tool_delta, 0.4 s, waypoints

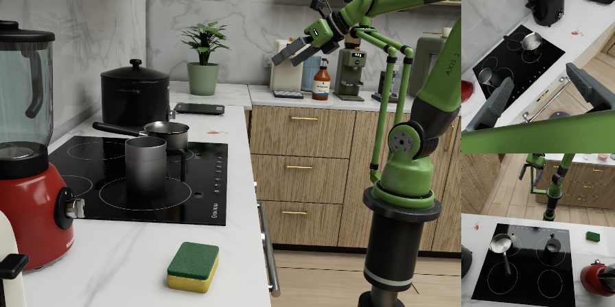R 151 93 1129, -69 62 38, 53 8 84, 104. Camera 1311, 2 30 95, 100 -5 0

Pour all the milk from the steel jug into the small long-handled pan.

R496474518501496472500
